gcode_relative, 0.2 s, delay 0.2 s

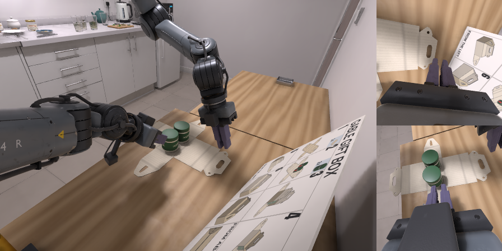R 199 -41 96, 52 54 -66, 71 -70 0, 11. L 390 -78 92, 28 -27 -92, 66 -64 39, 10. Base. Camera 192 -498 451, 16 81 -56, 99 -16 6

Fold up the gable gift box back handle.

T1 G91 G1 X7.9 Y15.3 Z1.3 A1.3 B-1.3 C0.0 S0.0
T2 G91 G1 X2.7 Y-2.5 Z-10.4 A4.0 B4.2 C0.2 S18.0
